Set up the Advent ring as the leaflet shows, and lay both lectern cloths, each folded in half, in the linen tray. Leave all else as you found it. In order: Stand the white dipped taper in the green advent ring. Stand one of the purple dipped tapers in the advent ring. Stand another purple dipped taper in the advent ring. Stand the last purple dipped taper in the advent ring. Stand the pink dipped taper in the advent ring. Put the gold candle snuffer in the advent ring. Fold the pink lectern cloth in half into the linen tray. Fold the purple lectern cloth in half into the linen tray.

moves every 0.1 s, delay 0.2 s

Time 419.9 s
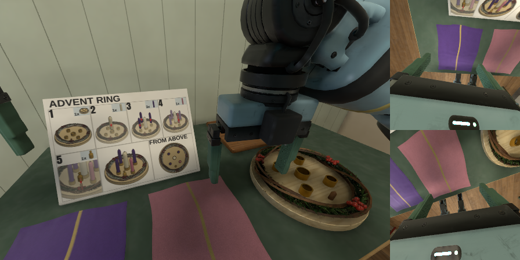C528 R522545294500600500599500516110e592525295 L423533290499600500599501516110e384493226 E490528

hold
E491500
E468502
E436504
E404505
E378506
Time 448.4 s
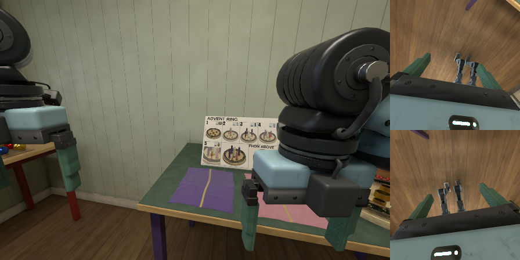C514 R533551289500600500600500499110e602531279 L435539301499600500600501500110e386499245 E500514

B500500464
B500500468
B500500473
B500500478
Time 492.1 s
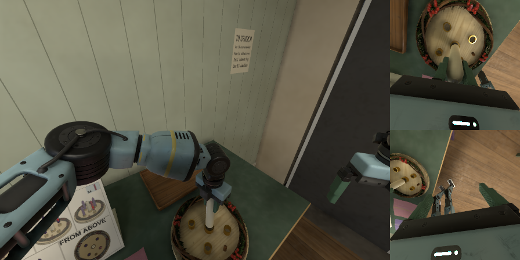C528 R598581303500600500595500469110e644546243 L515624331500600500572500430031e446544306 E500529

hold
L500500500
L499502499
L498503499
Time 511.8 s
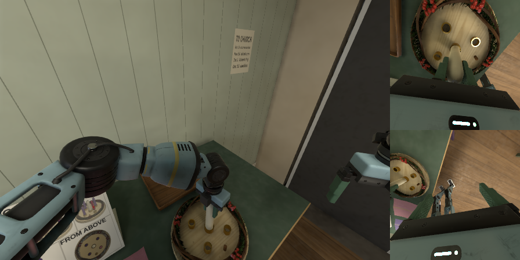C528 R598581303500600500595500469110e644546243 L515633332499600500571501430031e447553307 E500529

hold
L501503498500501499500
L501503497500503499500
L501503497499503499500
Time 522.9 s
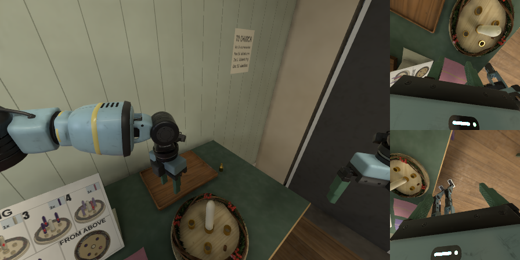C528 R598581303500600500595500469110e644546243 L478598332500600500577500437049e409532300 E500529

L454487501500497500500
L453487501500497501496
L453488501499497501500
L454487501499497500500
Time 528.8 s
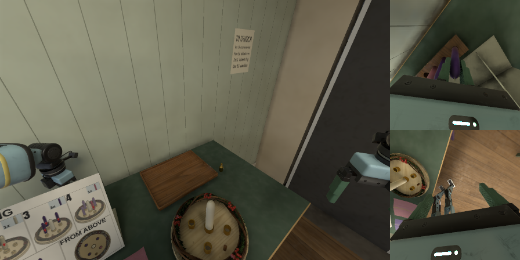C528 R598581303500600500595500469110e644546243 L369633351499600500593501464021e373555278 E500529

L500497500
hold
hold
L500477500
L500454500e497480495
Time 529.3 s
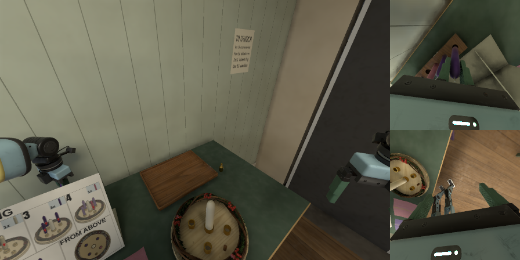C528 R598581303500600500595500469110e644546243 L369627351499600500593501464021e373553277 E500529

L500445501e498476496
L500449500e500479498
L500450500
L500446501
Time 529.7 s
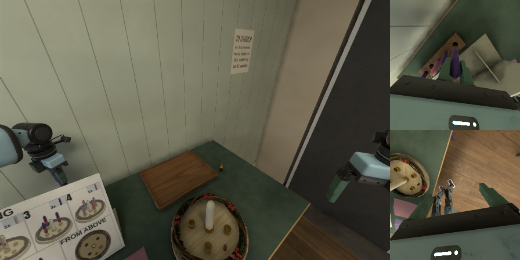C528 R598581303500600500595500469110e644546243 L369611352499600501593501464021e371546275 E500529

L500448500
L502449499
L508452497500501500500e506479500
L516458493499502500500e504480497
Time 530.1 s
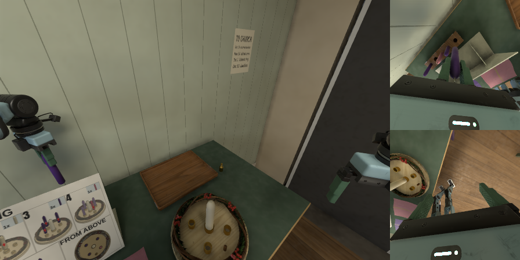C528 R598581303500600500595500469110e644546243 L369588351499600500593501464021e372538275 E500529

L526466488499503500500e499485493
L537475486500504500500e497490491
L544482486500505500500e498492493
L548490488500505499500e501493497
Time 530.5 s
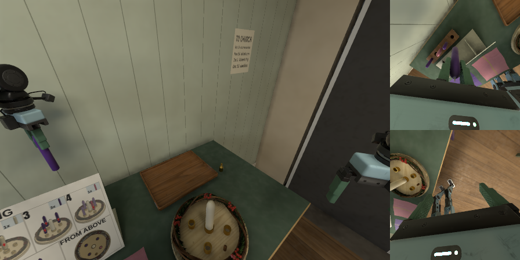C528 R598581303500600500595500469110e644546243 L376570348499600500592501461021e374530273 E500529

L551501490499505499500e503497503
L553498492500505499500
L553502491499505500500
L553501491500505500500
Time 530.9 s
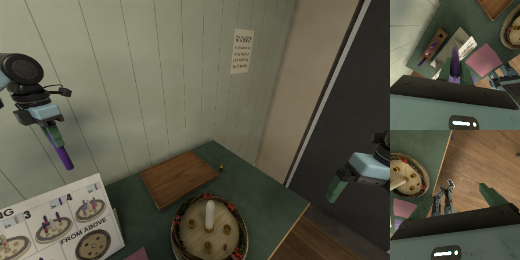C528 R598581303500600500595500469110e644546243 L396565343499600501589501455021e374527272 E500529

L553502492500505499500e513493512
L552503494500505499500e516492514
L550508498500506499500e520494518
L550513503500506499500e523497521
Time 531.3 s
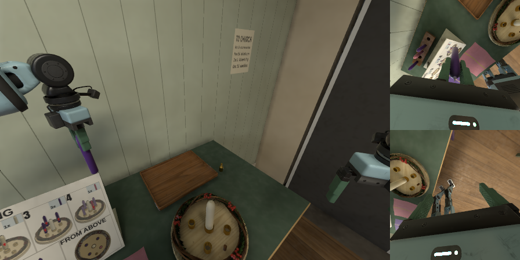C528 R598581303500600500595500469110e644546243 L420565339498600500585501448021e378525276 E500529

L549517506499506500500e526500523
L548518507500506500500e529502524
L548516508501506499500e530502522
L548517508500506499500e533503522
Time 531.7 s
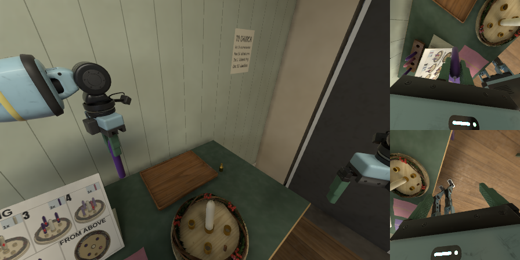C528 R598581303500600500595500469110e644546243 L442571339499600499580501441021e389523285 E500529

L548518508500506500500e536505522
L549517508501506500500e538506520
L550517507500506500500e540507518
L549518506500506500500e541508516
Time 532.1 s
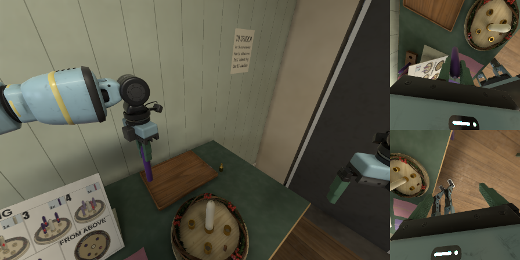C528 R598581303500600500595500469110e644546243 L463578343499600500575501433021e404525295 E500529

L549518507500506499500e542510514
L549516507501506499500e545511511
L549517507501506500500e547512509
L548519507501507500500e548514506
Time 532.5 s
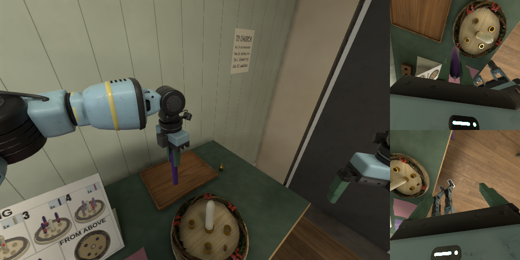C528 R598581303500600500595500469110e644546243 L485586346499600499568500427021e422528302 E500529

L544527504500506500500e544519505
L538529502501505499500e538519502
L530538500500504500500e531524501
L524543500500504500500e526526500
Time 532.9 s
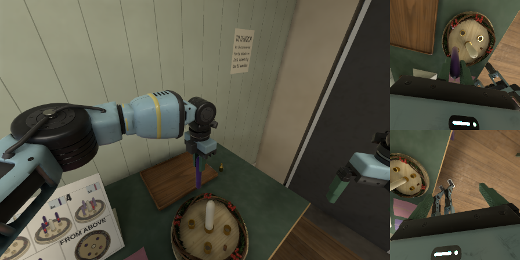C528 R598581303500600500595500469110e644546243 L506595348499600500561501421021e443535305 E500529

L515549500e517529500
L507546500e509526499
L502534500
L499521500
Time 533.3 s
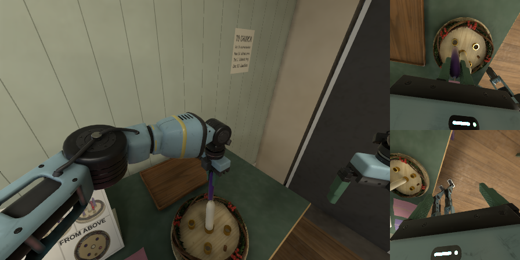C528 R598581303500600500595500469110e644546243 L517614348499600500556500417021e455547305 E500529

L499515500
L499513500
L500508500
hold
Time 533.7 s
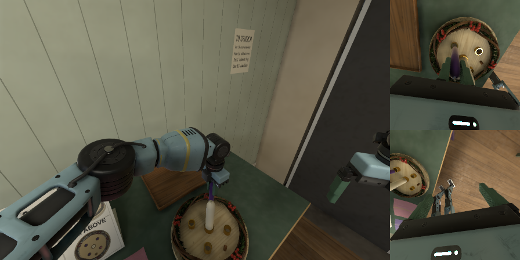C528 R598581303500600500595500469110e644546243 L518626348499600500556500417021e457554305 E500529

hold
hold
L500501500
L500502502
L500503502
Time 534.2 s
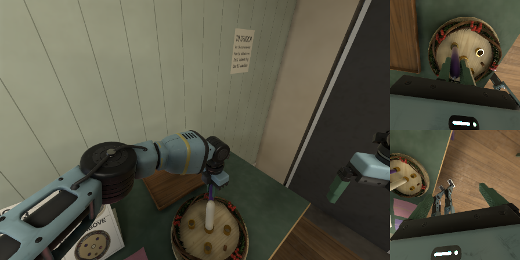C528 R598581303500600500595500469110e644546243 L518628348499600500556500417021e457555305 E500529

L500504501
L499505501
L499505500
L500505500
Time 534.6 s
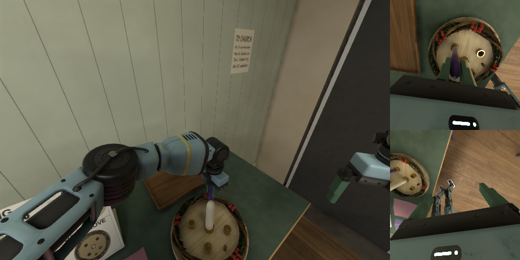C528 R598581303500600500595500469110e644546243 L518630349499600500556500417021e458556305 E500529

L500505500
L500505499500500500500
L500505500
L499505500
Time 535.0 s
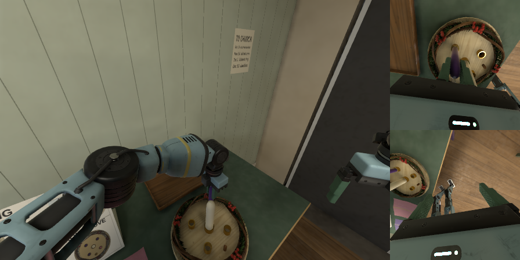C528 R598581303500600500595500469110e644546243 L517632349499600500557500417021e458558305 E500529

L500505500
L500505500
L500505500
L500505500
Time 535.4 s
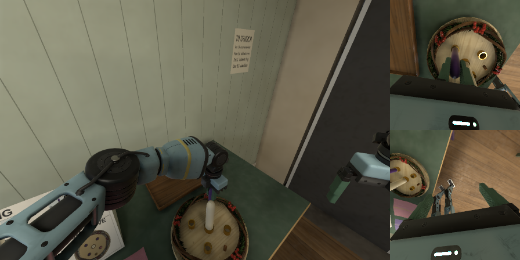C528 R598581303500600500595500469110e644546243 L517634349499600500556500417021e458559305 E500529

L500505500
L500505500
L500507500
L500500500
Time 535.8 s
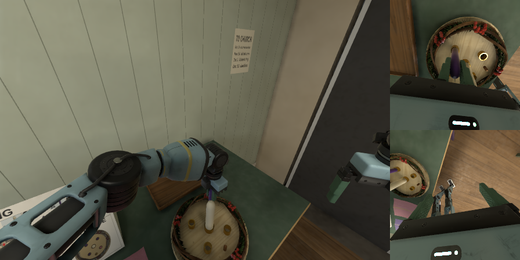C528 R598581303500600500595500469110e644546243 L518636349499600500556501417021e459560304 E500529

hold
hold
hold
hold
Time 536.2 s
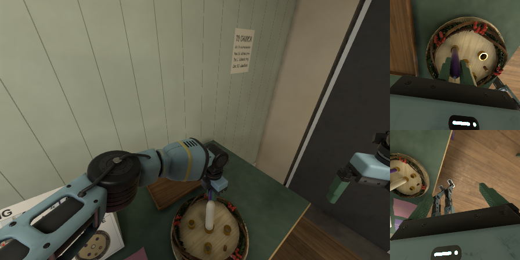C528 R598581303500600500595500469110e644546243 L518635349499600500556500417021e458560304 E500529

hold
L500500500500500500523
hold
hold
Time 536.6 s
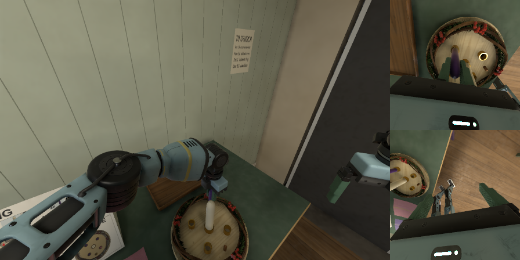C528 R598581303500600500595500469110e644546243 L518636349499600500556501417023e458560304 E500529

hold
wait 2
L499478500
L498455500
L497448500
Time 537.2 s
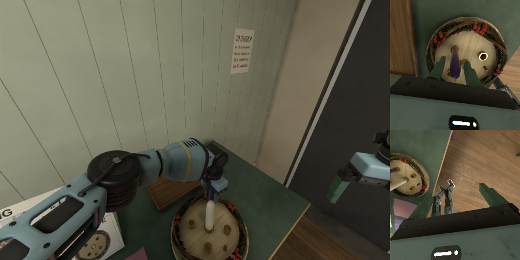C528 R598581303500600500595500469110e644546243 L518636349499600500556501417044e458560304 E500529

L493454498e488471502
L480464496500498500500e474472503
L466474493500495500500e459477503
L456482491499494500500e451483501
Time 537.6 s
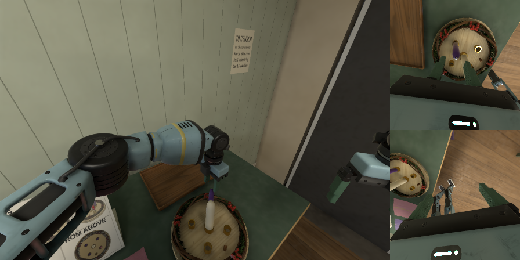C528 R598581303500600500595500469110e644546243 L516615349499600501556501417044e453548306 E500529

L451486491499494500500e449486498
L450487491500493500500e449487495
L451487491500493500500e451488491
L451487491499494500500e453490488
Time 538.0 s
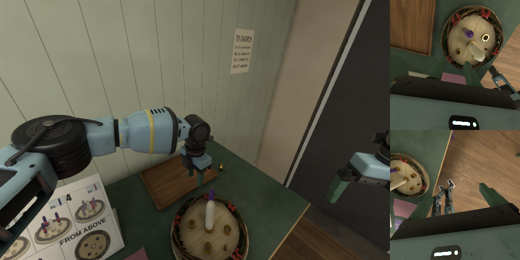C528 R598581303500600500595500469110e644546243 L498606345499600501563501422044e433540306 E500529

L450486490499494500500e454490485
L450487490499493501500e456492483
L450486491499493501500e458493480
L450486491499494500500e459494477
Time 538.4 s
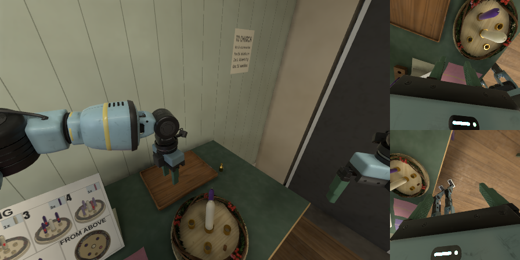C528 R598581303500600500595500469110e644546243 L476600341500600501570501429044e411535301 E500529

L450486490500494500500e460495475
L450487490500494500500e462498474
L450487491499494500500e465499473
L450486492500493501500e468499472
